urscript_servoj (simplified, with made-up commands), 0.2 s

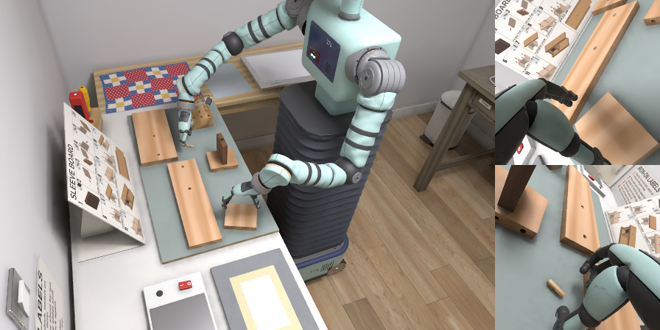R joints 46 35 -52 76 85 -57 -8, 521 -105 902, 0 0 -100, 52 85 0, 34, tips 13 7 95, 13 70 93, 5 36 63. L joints 11 12 11 108 60 -103 8, 449 282 942, 0 0 -100, -92 40 0, 81, tips 13 11 103, 18 -89 104, 4 -89 106. Torso joints 369. Base. Camera 746 980 1867, -29 -65 -70, -93 36 5
right: servoj([0.7986, 0.6092, -0.9054, 1.3227, 1.4917, -0.9898, -0.1480])
right: rq_move(148)
right: set_thumb([0.013, 0.007, 0.095])
right: set_index([0.013, 0.070, 0.093])
right: set_middle([0.005, 0.036, 0.063])
left: servoj([0.1924, 0.2149, 0.1970, 1.8837, 1.0522, -1.7964, 0.1415])
left: rq_move(0)
left: set_thumb([0.013, 0.011, 0.103])
left: set_index([0.018, -0.089, 0.104])
left: set_middle([0.004, -0.089, 0.106])
set_torso([0.369])
set_base([0.000, 0.000, 0.0000])

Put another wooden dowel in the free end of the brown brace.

right: servoj([0.7978, 0.6027, -0.9062, 1.3137, 1.4891, -0.9852, -0.1547])
right: rq_move(190)
right: set_thumb([0.014, 0.017, 0.090])
right: set_index([0.014, 0.060, 0.092])
left: set_thumb([0.012, 0.011, 0.103])
left: set_middle([0.004, -0.090, 0.106])
set_base([0.000, 0.000, 0.0004])
